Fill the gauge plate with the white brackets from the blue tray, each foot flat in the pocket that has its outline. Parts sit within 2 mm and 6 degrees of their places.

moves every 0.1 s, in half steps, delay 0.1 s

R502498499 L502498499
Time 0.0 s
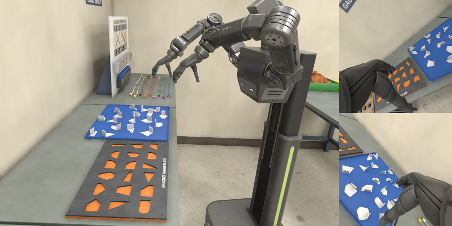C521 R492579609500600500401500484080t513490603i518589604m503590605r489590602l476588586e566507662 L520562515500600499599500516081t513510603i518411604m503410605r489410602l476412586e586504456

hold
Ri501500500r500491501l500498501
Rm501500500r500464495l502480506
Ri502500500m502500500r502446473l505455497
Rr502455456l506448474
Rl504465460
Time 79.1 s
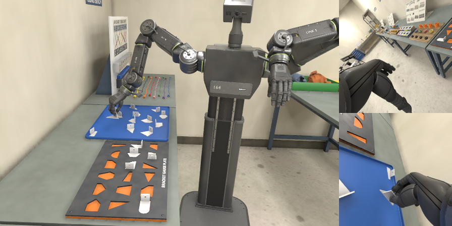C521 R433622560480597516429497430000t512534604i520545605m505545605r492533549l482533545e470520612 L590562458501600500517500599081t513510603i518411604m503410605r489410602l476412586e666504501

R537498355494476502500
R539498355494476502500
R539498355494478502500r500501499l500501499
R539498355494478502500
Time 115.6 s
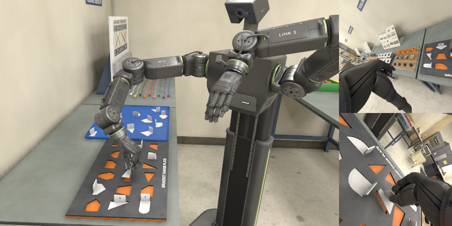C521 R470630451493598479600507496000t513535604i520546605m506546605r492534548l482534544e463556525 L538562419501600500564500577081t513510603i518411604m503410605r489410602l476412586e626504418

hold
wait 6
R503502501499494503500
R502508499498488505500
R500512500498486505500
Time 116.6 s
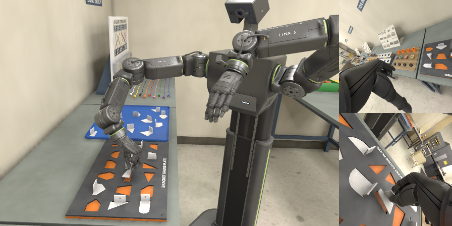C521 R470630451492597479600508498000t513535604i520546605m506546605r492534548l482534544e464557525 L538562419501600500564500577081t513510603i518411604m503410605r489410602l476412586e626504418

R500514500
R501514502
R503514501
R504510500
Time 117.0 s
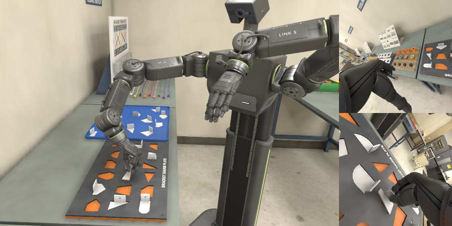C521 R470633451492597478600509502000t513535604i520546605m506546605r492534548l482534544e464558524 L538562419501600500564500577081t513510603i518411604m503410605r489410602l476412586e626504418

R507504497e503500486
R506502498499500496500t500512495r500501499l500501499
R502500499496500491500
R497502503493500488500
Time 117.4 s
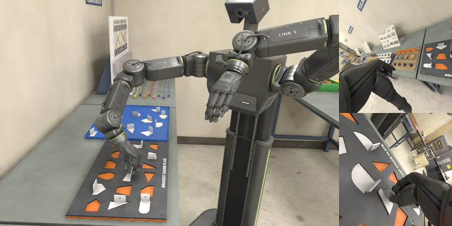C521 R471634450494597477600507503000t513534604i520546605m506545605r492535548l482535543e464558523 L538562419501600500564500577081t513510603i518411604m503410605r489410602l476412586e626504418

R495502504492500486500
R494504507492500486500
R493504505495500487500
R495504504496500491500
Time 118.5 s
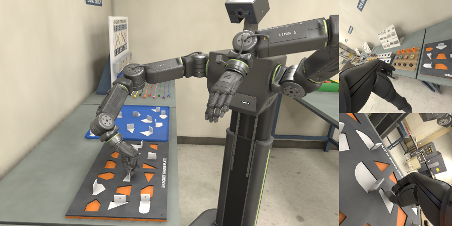C521 R469635451503596473600497502001t513533605i520547605m506546605r492535547l482535543e465563524 L538562419501600500564500577081t513510603i518411604m503410605r489410602l476412586e626504418

Rt500499500i500501500m500501500
Rt500499500i500502500m500502500
Rt500498500i500503500m500503500
Rt500497500i500503500m500503500
Rt500491500i500508500m500508500r500499503l500500502
Rl500499503
Rr500498504l500498505
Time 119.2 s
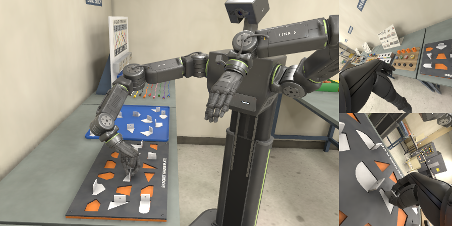C521 R469635451503596473600497502012t512528605i520552605m506552605r492535549l482535544e465563524 L538562419501600500564500577081t513510603i518411604m503410605r489410602l476412586e626504418

Rt500497500r500499505
Rl500500503
Rl501500501
Rl501500501
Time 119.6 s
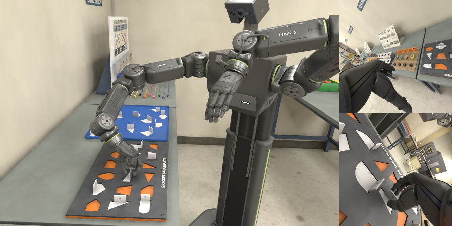C521 R469635451503596473600497502019t512523605i520556605m505555605r492533554l482533549e465563524 L538562419501600500564500577081t513510603i518411604m503410605r489410602l476412586e626504418

Rr500500501l500500501
R501488502l500500501
R501472502l500500501
R501454502
R503442501e494468507
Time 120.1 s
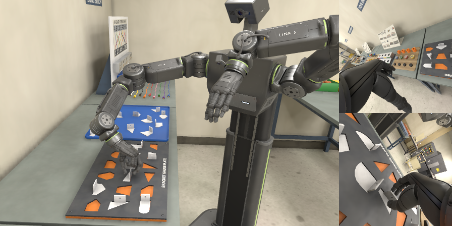C521 R469633451503596473600497502020t512523605i520556605m505555605r492533555l482533550e464561525 L538562419501600500564500577081t513510603i518411604m503410605r489410602l476412586e626504418

R503446501
R503464501
hold
hold
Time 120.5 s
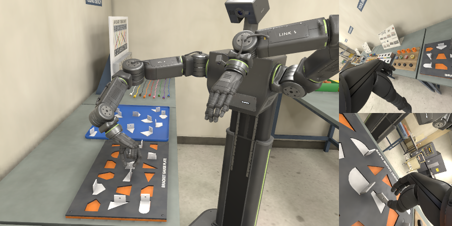C521 R469625451503596473600497502020t512523605i520556605m505555605r492533555l482533550e463557526 L538562419501600500564500577081t513510603i518411604m503410605r489410602l476412586e625504418

hold
hold
B500500497
B499499487
B498497472
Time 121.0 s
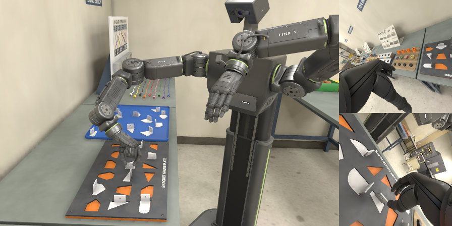C521 R469625452503596473600497502020t512523605i520556605m505555605r492533555l482533550e463557528 L537562419501600500565500576081t513510603i518411604m503410605r489410602l476412586e624504417

B497495458
B497494446
B496493436
B495492430
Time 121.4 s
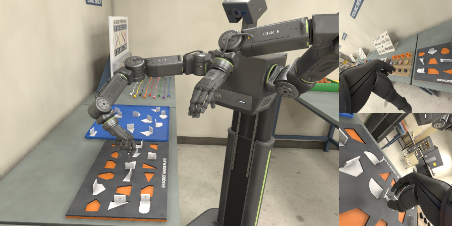C521 R459625471499596473599497488020t512523605i520556605m505555605r492533555l482533550e464557550 L522562429501600500574500567081t513510603i518411604m503410605r489410602l476412586e606504416

B495492426
B495493426
B495493429
B495493435
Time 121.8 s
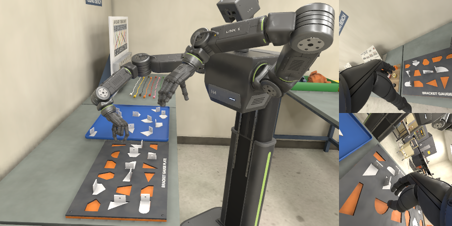C521 R449625504494596473594497467020t512523605i520556605m505555605r492533555l482533550e471557580 L502562450501600499587500549081t513510603i518411604m503410605r489410602l476412586e581504419

B496494444
B497495455
B498496469
B499498484
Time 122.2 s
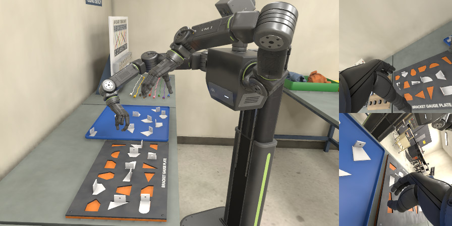C521 R447625527490596474589497454020t512523605i520556605m505555605r492533555l482533550e478557595 L492562466501600499593500536081t513510603i518411604m503410605r489410602l476412586e568504422

hold
hold
hold
hold
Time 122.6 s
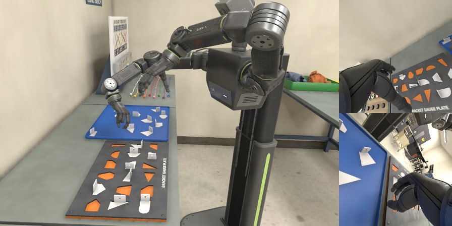C521 R447625531489596475587497451020t512523605i520556605m505555605r492533555l482533550e480557599 L490562469500600499594500534081t513510603i518411604m503410605r489410602l476412586e565504424

hold
hold
hold
hold
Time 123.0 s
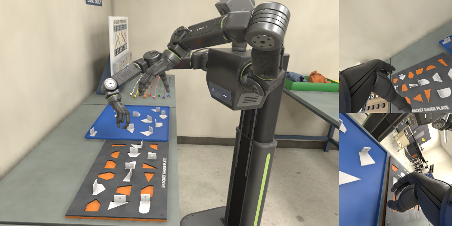C521 R447625531489596475587497451020t512523605i520556605m505555605r492533555l482533550e480557599 L490562469500600499594500534081t513510603i518411604m503410605r489410602l476412586e565504424

R499498520502506499500
R493496539504514499500
R491496555507528497500
R488498560509538495500
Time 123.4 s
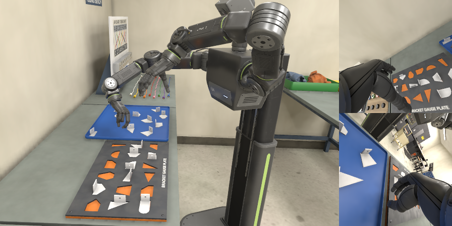C521 R446625536488597477584497446020t512523605i520556605m505555605r492533555l482533550e481557603 L490562469500600499594500534081t513510603i518411604m503410605r489410602l476412586e565504424

R488500560510544492500
R488500560510548492500e518490547
R488498558510548492500e519484544
R488498558510550492500
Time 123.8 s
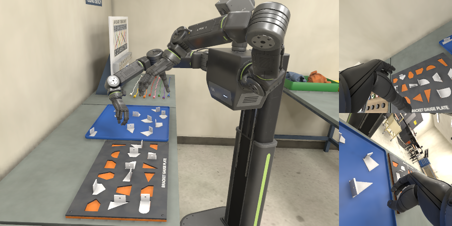C521 R444625546488598486568498426020t512523605i520556605m505555605r492533555l482533550e484555611 L490562469500600499594500534081t513510603i518411604m503410605r489410602l476412586e565504423

R488498558509548490500
R488498560508548488500
R488498560507548489500
R488498558507548489500
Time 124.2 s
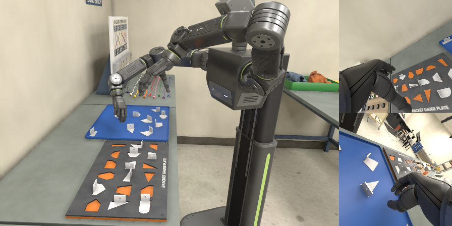C521 R442625555491599493546498411020t512523605i520556605m505555605r492533555l482533550e487553618 L490562469500600499594500534081t513510603i518411604m503410605r489410602l476412586e565504423

R488498558507550489500
R488498558506548487500
R488498560504548488500e520490531
R488498560504548488500
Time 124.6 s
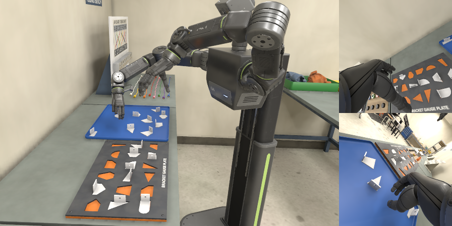C521 R439625565497600498520499402020t512523605i520556605m505555605r492533555l482533550e491553624 L490562469500600499594500534081t513510603i518411604m503410605r489410602l476412586e565504423

R487498561502548489500
R486498559501548487500
R487498561501550487500
R487498561499550487500
